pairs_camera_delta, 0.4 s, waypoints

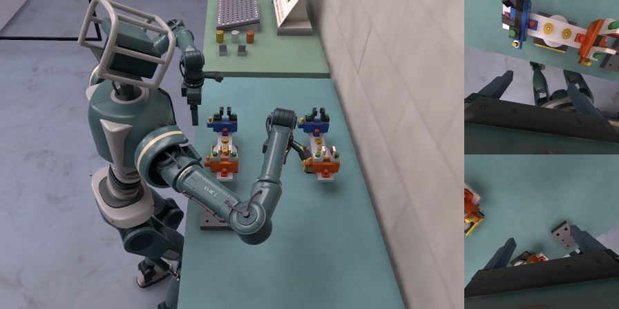R 133 56 1205, -2 71 70, -45 62 -64, 109. L -129 -154 1411, -1 71 70, 1 70 -71, 110. Base. Camera 1110, 2 -71 -70

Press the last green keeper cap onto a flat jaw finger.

R: position x=+0 y=+0 z=+0 rotation rx=-0.1 ry=+0.1 rz=-0.1 grip=+1 | L: position x=-49 y=-69 z=+63 rotation rx=+0.1 ry=-0.1 rz=+0.1 | base forward=+0 left=+0 turn_left=+0.0
